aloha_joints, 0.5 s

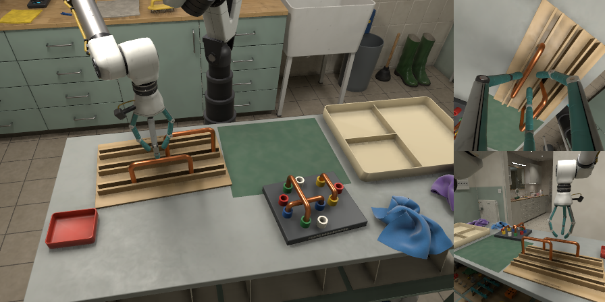R joints 49 133 -80 104 -66 63 16, 143 -654 136, 0 0 -100, -65 76 0, 36, tips 0 -24 199, 21 12 199, -21 12 199. Torso joints 376. Base. Camera 647 -1203 814, -33 65 -69, 89 46 1
[0.863, 2.328, -1.399, 1.811, -1.158, 1.099, 0.285, 0.21, 0.000, -0.024, 0.199, 0.021, 0.012, 0.199, -0.021, 0.012, 0.199, 0.376, 0.000, 0.000, 0.000]

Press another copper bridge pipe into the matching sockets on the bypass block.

[0.870, 2.269, -1.451, 1.803, -1.197, 1.040, 0.318, 0.21, 0.000, -0.024, 0.199, 0.021, 0.012, 0.199, -0.021, 0.012, 0.199, 0.375, 0.000, 0.000, 0.000]
